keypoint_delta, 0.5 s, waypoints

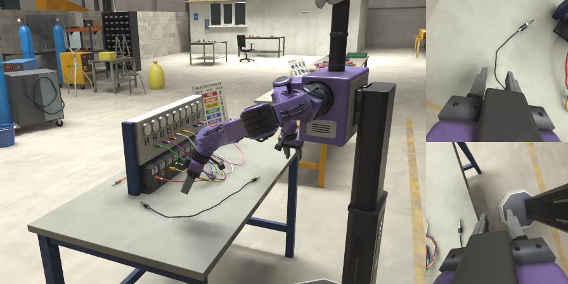R 344 584 1596, 25 89 38, 84 0 -54, 43. L -115 602 1329, -43 90 3, 6 0 100, 42. Base. Camera 729, -1 30 95, 100 2 0

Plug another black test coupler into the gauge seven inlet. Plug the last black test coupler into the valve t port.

R464538458522494507513495495 L468523434528491546473491563
